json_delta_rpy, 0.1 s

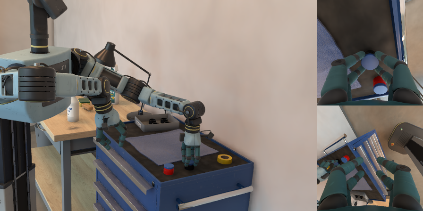R 367 -40 172, 18 25 -95, -91 -31 -26, 28, tips 19 -22 131, 19 22 131, -19 22 131, -19 -22 131. L 600 204 32, 0 0 -100, 45 -90 0, 20, tips 19 17 130, 19 -18 131, -19 -18 130, -19 18 130. Camera 852 -1250 707, -25 92 -29, 96 28 5

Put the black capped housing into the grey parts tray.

{"left": {"grip": 0.05}}
